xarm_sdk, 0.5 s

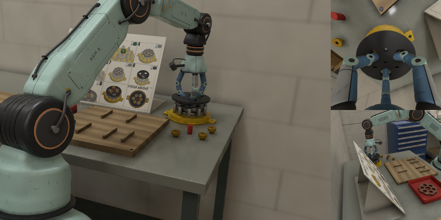R 482 -364 81, 0 0 -100, 100 8 0, 37, tips 0 -26 145, 23 13 145, -23 13 145. Base. Camera -703 -244 409, 95 -3 -31, -1 -100 6
arm.set_servo_cartesian([481.6, -364.2, 81.2, 179.8, 0.0, 94.4])
arm.set_gripper_position(221)
arm.move_thumb(0.0, -26.2, 144.9)
arm.move_index(23.3, 13.3, 145.4)
arm.move_middle(-22.7, 13.3, 144.9)
base.move(0.0, 0.0, 0.0)

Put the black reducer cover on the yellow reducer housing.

arm.set_servo_cartesian([481.0, -364.1, 70.6, 179.7, 0.0, 94.4])
arm.set_gripper_position(132)
arm.move_thumb(0.0, -4.3, 134.2)
arm.move_index(-7.5, -3.9, 126.1)
arm.move_middle(5.3, 0.3, 129.9)
base.move(-0.1, -0.1, 0.0)
